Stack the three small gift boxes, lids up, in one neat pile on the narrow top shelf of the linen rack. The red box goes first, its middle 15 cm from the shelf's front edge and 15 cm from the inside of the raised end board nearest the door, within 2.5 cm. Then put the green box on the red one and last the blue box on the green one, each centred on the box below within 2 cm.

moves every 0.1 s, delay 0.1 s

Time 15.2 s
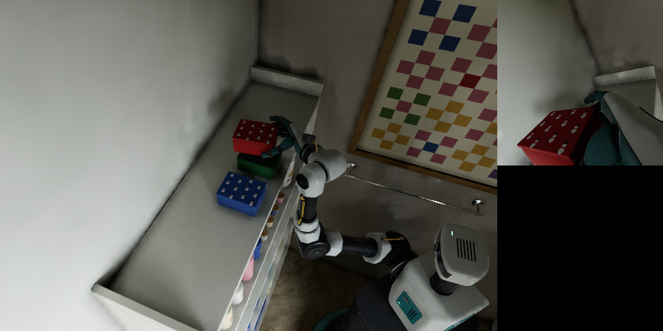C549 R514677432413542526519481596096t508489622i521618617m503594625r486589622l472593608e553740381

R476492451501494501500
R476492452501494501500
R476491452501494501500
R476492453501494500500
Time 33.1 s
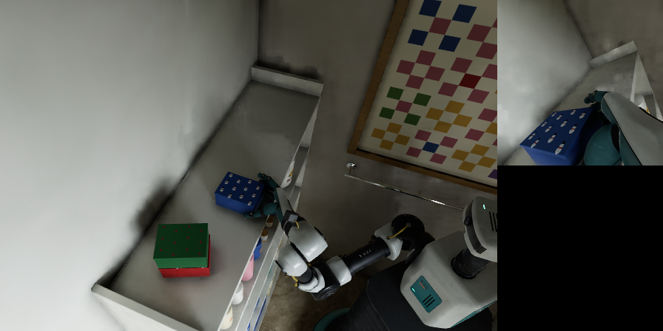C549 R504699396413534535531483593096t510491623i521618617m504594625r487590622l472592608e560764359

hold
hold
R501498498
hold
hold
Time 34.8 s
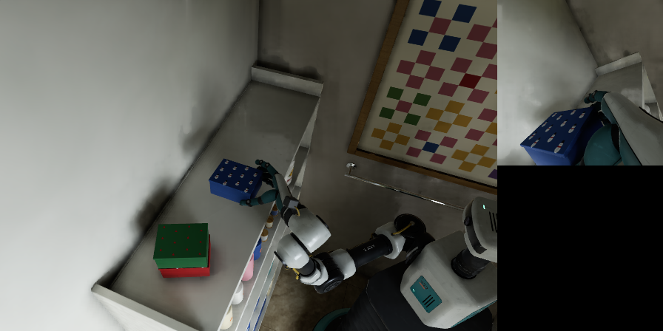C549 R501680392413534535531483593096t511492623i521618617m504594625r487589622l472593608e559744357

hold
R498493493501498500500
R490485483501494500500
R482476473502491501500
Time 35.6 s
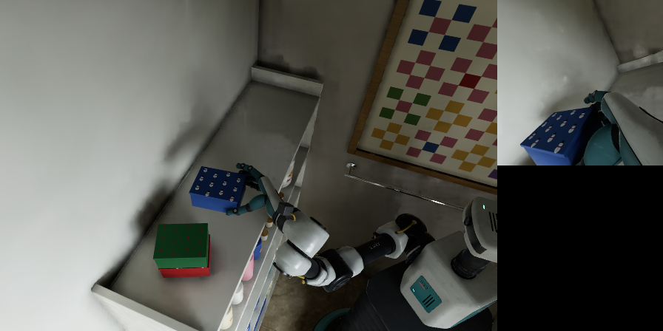C549 R490669377408533520514480597096t511492623i521618617m504594625r487589622l472593608e562732354

R469488457503484501500
R469494457502485501500
R471500458502488501500
R477505465501492501500
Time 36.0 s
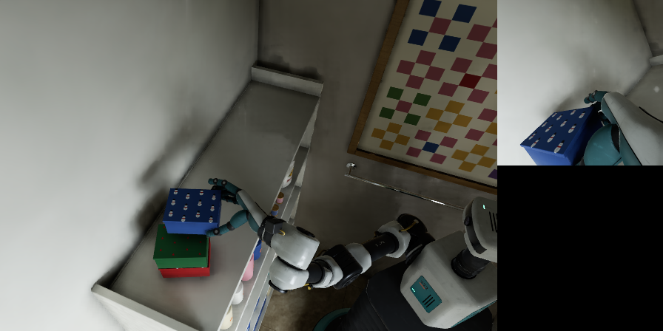C549 R476665359405532502494476597096t511492623i521618617m504594625r487589622l472593608e565722352

R485511476
R493513487500498500500
R498513495
R501508499
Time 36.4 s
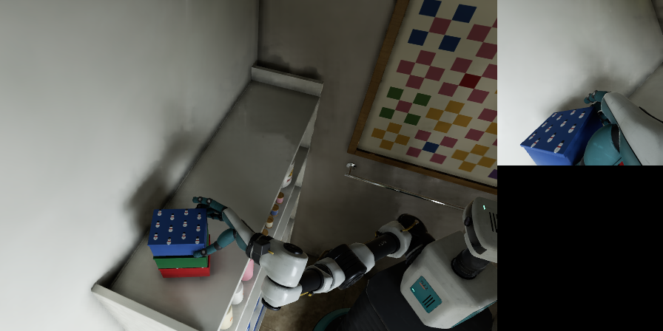C549 R470670350405532497489476596096t511492623i521618617m504594625r487589622l472593608e567719351

hold
R503499499
hold
hold
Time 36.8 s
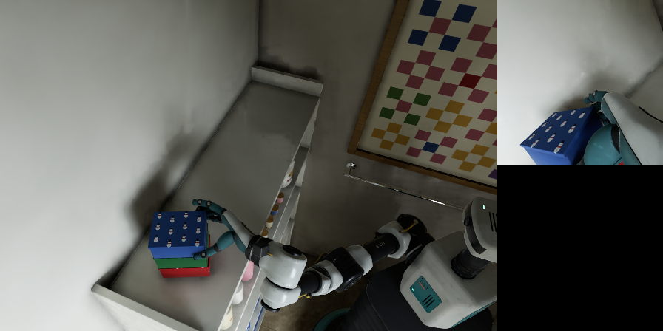C549 R470672350405532497489476596096t511492623i521618617m504594625r487589622l472593608e566723350

Rt498509501m501494500r500498500
Rt499503501m500498500r500499500
Rt500499500i500501499m500501500r500501500l500501500
Rt500496500i500504497m500502500r500502500l500503499
Rt500495499i500506495m500504500r500504500l500505498
R504498499t502486494i500511491m500519494r501524494l500520487
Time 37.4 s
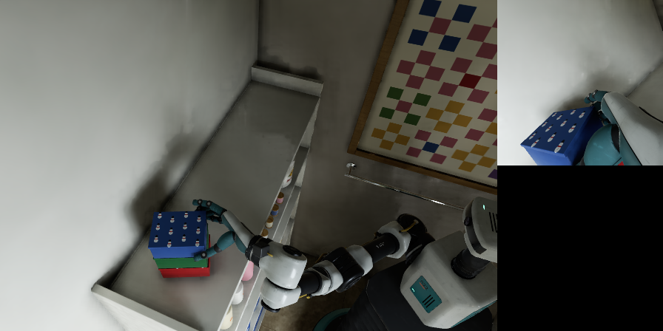C549 R470672350405532497489476596096t511489623i521619616m504597625r487592622l472594607e566723350

R511496499t503482490m500521493r501527492
R522494499t500489493i500504497m500518493r501518494l500513491
R536491499t502497498i500497503m500507497r500507496
R547488497t502503501i500493506m500501499r500501499l499504497
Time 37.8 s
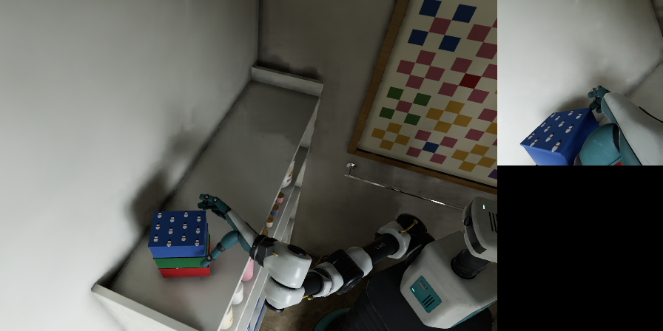C549 R474671350405532497489476596096t513472615i521630608m504618619r488618615l473611598e566725349

R553487492t507502501i500491507l499504497
R553488487t503501500i500492506
R545491485t499501500
R535494487t497501500l500501499
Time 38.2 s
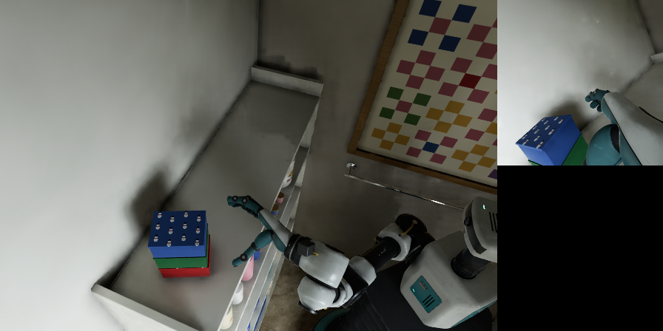C549 R493667348405531497489476596096t518475616i521620615m504619618r488619614l472615595e570731342

R520496493
hold
hold
hold
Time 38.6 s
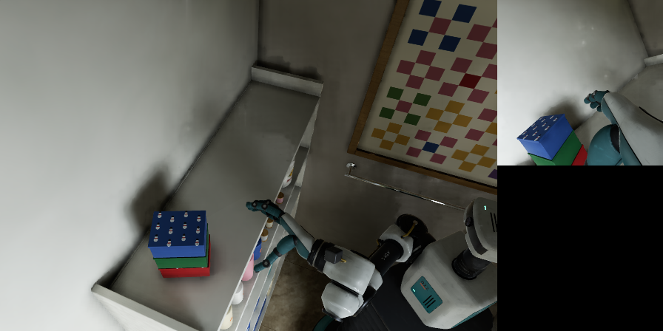C549 R502666345405532497489476596096t515476616i521618617m504619618r488619614l472614595e573731338

hold
hold
R503498498
R503498498
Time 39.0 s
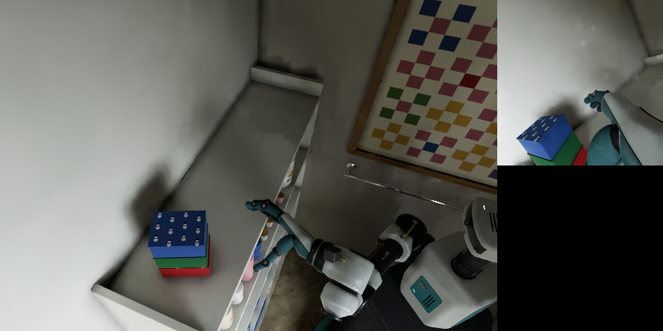C549 R502666345405532497489476596096t515476616i521618617m504619618r488619614l472614595e573731338

R503498499
R503498499
hold
hold
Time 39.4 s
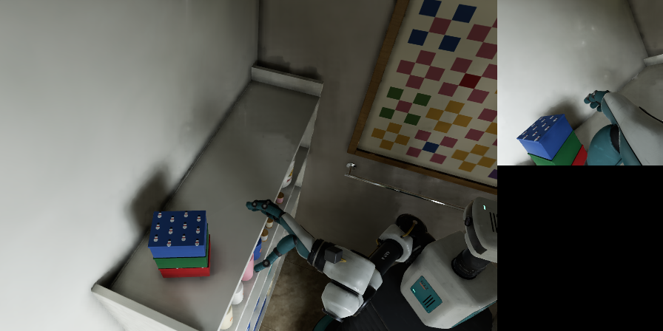C549 R502665345405532497489476596096t515476616i521618617m504619618r488619614l472614595e574731338

hold
hold
hold
hold
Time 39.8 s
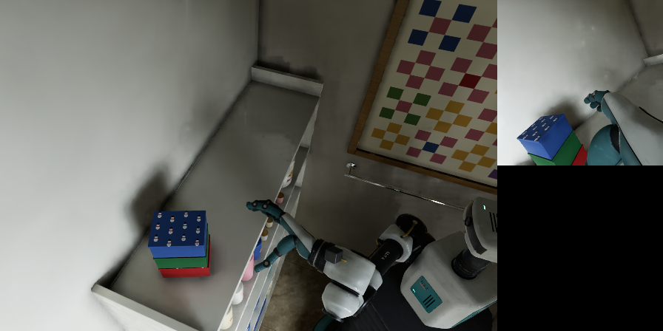C549 R502665345405532497489476596096t515476616i521618617m504619618r488619614l472614595e574731338

hold
